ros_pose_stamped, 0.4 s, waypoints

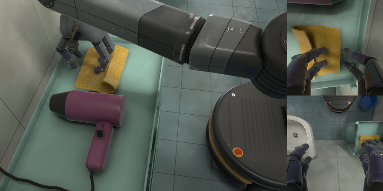R 680 -91 1123, 0 0 -100, 0 100 0, 151, tips 22 -87 176, 22 87 176, -22 87 176, -22 -87 176. L 777 217 828, 12 0 -99, 99 -3 12, 46, tips 22 32 176, 22 -34 176, -22 -34 176, -22 31 176. Camera 538 698 1356, 9 -58 -81, -99 -15 -1
right_pose: {position: {x: 0.6797, y: -0.0910, z: 1.1227}, orientation: {x: 0.000, y: -1.000, z: 0.000, w: 0.000}}
right_gripper: {position: 0.1513}
right_thumb: {thumb_x: 0.0221, thumb_y: -0.0874, thumb_z: 0.1760}
right_index: {index_x: 0.0221, index_y: 0.0872, index_z: 0.1761}
right_middle: {middle_x: -0.0221, middle_y: 0.0872, middle_z: 0.1761}
right_ring: {ring_x: -0.0221, ring_y: -0.0872, ring_z: 0.1761}
left_pose: {position: {x: 0.7774, y: 0.2167, z: 0.8281}, orientation: {x: 0.715, y: 0.696, z: 0.043, w: 0.044}}
left_gripper: {position: 0.0464}
left_thumb: {thumb_x: 0.0220, thumb_y: 0.0319, thumb_z: 0.1761}
left_index: {index_x: 0.0221, index_y: -0.0337, index_z: 0.1755}
left_middle: {middle_x: -0.0221, middle_y: -0.0337, middle_z: 0.1756}
left_ring: {ring_x: -0.0221, ring_y: 0.0311, ring_z: 0.1758}

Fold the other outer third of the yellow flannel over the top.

right_pose: {position: {x: 0.6798, y: -0.0908, z: 1.1228}, orientation: {x: 0.000, y: -1.000, z: 0.000, w: 0.000}}
left_pose: {position: {x: 0.7682, y: 0.2174, z: 0.8248}, orientation: {x: 0.716, y: 0.697, z: 0.036, w: 0.039}}
left_gripper: {position: 0.0529}
left_thumb: {thumb_x: 0.0220, thumb_y: 0.0322, thumb_z: 0.1761}
left_index: {index_x: 0.0221, index_y: -0.0393, index_z: 0.1764}
left_middle: {middle_x: -0.0221, middle_y: -0.0389, middle_z: 0.1765}
left_ring: {ring_x: -0.0221, ring_y: 0.0316, ring_z: 0.1758}
